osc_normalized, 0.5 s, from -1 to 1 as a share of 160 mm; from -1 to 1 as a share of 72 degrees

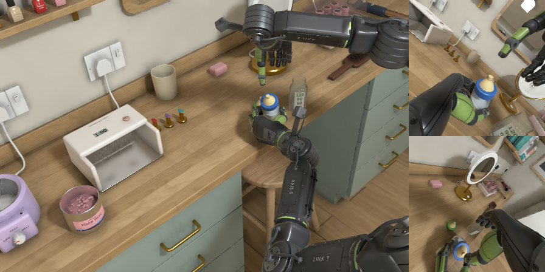R 631 -81 186, -1 -2 -100, 41 -91 2, 78, tips 15 0 124, 21 93 125, 4 93 125, -13 94 121, -27 93 108. L 618 -77 60, 57 -79 -20, -81 -59 0, 42, tips 22 -16 125, 21 -74 126, 4 -73 126, -13 -66 121, -28 -66 109. Camera -47 652 820, 61 -45 -65, -64 -76 -8

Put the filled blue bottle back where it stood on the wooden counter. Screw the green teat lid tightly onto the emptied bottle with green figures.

[0.125, -0.104, 0.066, 0.008, -0.003, 0.273, -0.63, 0.000, 0.000, 0.000, 0.000, 0.000, 0.000, 0.000, 0.000, 0.000, 0.000, 0.000, 0.000, 0.000, 0.000, 0.000, 0.009, 0.181, 0.158, 0.001, 0.000, 0.057, 0.43, -0.015, 0.001, 0.000, 0.000, 0.000, 0.000, 0.000, 0.000, 0.000, 0.000, 0.000, 0.000, 0.000, 0.000, 0.000]
